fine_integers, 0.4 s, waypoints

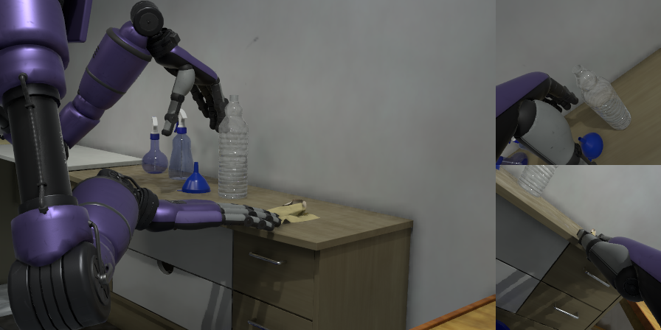R 547 -262 654, 43 -7 -90, 89 -16 43, 53, tips 97 182 130, 46 252 169, 7 269 177, -31 254 170, -70 215 149. L 759 84 952, 0 0 -100, -100 0 0, 168, tips 26 18 216, 37 -182 218, 7 -183 219, -22 -184 213, -49 -181 180. Camera -409 -1448 1123, 66 74 -14, 75 -66 2
54686,-26172,65395,21272,17767,4086,5268,9703,18159,12962,4626,25151,16862,679,26942,17724,-3054,25358,17024,-6965,21478,14859,75863,8366,95175,22206,-22195,-24,16800,2626,1846,21621,3687,-18235,21831,698,-18293,21925,-2194,-18392,21277,-4913,-18074,18003

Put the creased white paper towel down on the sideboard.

54899,-19614,65241,21287,17921,3958,5100,9699,18160,12959,4738,25101,16938,875,26699,17904,-3051,25352,17032,-6936,21537,14917,75874,8361,95181,22206,-22204,-9,16800,2626,1846,21621,3687,-18235,21831,698,-18293,21925,-2194,-18392,21277,-4912,-18074,18003
